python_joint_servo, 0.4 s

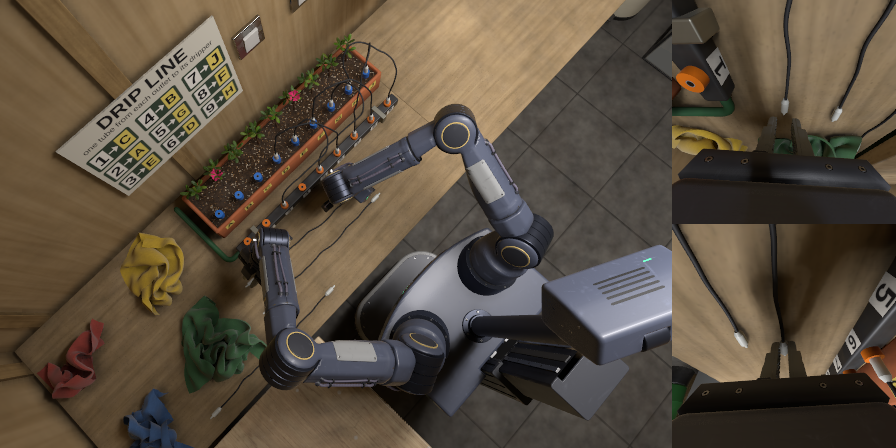R joints -6 63 32 86 -69 88 -23, 485 -90 27, 0 -49 -87, 100 0 0, 11. L joints 23 44 30 95 -78 74 -52, 511 344 49, 5 50 -87, -99 10 0, 21. Torso joints 505. Base. Camera 266 260 1307, 14 -15 -98, -72 -69 0
right.servo_j([-0.101, 1.098, 0.562, 1.497, -1.196, 1.541, -0.404])
right.gripper.move(0.011)
left.servo_j([0.407, 0.770, 0.524, 1.657, -1.368, 1.287, -0.903])
left.gripper.move(0.021)
torso.move(0.505)
base.move(0.000, 0.000, 0.000)

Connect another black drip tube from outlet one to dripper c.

right.gripper.move(0.000)
left.servo_j([0.413, 0.786, 0.521, 1.661, -1.386, 1.275, -0.895])
